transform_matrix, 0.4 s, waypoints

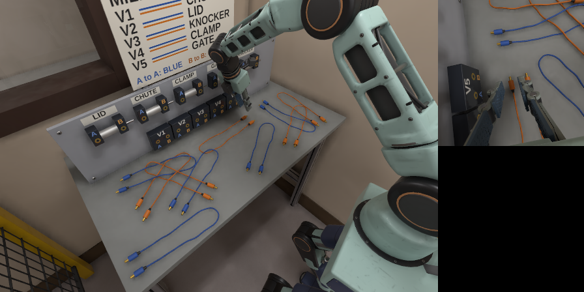R 590 -235 886, -5 -40 -92, -99 11 1, 30. Camera 179 384 1420, 46 -51 -72, -77 -64 -4
matrix: -0.097 -0.994 -0.051 0.590 -0.911 0.109 -0.397 -0.235 0.400 0.008 -0.917 0.886; gripper: 0.030

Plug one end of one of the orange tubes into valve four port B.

matrix: -0.127 -0.990 -0.055 0.593 -0.901 0.139 -0.411 -0.235 0.415 -0.003 -0.910 0.823
